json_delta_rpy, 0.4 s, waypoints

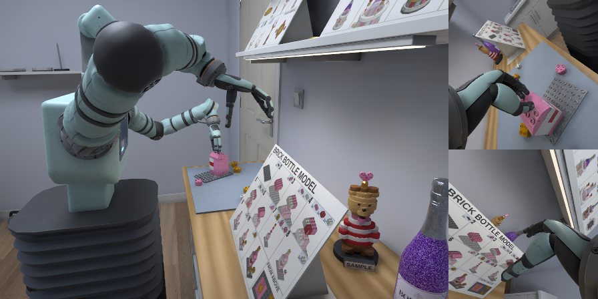R 413 -265 383, 16 -27 -95, 93 -27 24, 81, tips 13 -10 103, 18 89 104, 3 89 105. L 433 328 134, -1 0 -100, -17 98 0, 16, tips 13 -25 104, 18 -53 105, 4 -55 105. Base. Camera 228 -883 504, 19 94 -29, 98 -20 -2

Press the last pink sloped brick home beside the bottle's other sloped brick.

{"right": {"position": {"x": 0.2, "y": -0.1, "z": -0.1}, "thumb": {"thumb_x": -0.1, "thumb_y": 0.0, "thumb_z": 0.0}}, "left": {"position": {"x": 0.4, "y": 0.9, "z": -3.6}, "grip": 0.24, "thumb": {"thumb_x": 0.0, "thumb_y": 2.3, "thumb_z": 0.6}, "index": {"index_x": 0.1, "index_y": -2.2, "index_z": 0.3}, "middle": {"middle_x": 0.0, "middle_y": -1.3, "middle_z": 0.1}}}
